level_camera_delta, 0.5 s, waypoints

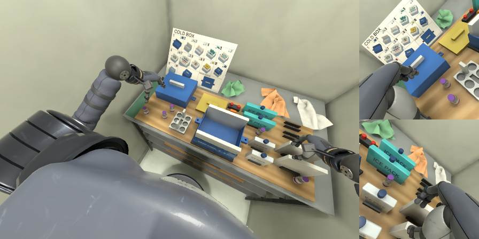R 480 520 152, 0 100 2, 45 -2 89, 44, tips 15 17 125, 24 77 126, 7 76 125, -10 40 66, -21 39 60. L -115 458 408, 0 100 0, -60 0 -80, 96, tips 15 12 123, 21 -106 124, 4 -106 125, -13 -107 122, -28 -104 102. Base. Camera 683, 0 87 50, 100 0 0

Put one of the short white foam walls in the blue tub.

R555515455499499500501t500500500i500500500m500500500r500500500l500500499 L500500500500500500500 B500500500
